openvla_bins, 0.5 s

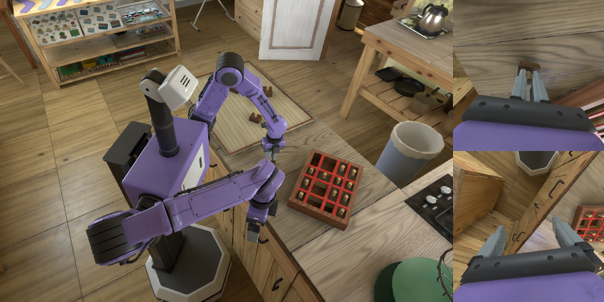R 86 200 795, 0 66 75, 30 -72 63, 94. L 206 29 1311, 1 66 75, 97 -17 14, 14. Base. Camera 1067, 0 -66 -75

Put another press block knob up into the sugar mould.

128 128 128 128 128 128 255 149 106 65 128 112 111 24 128 128 128
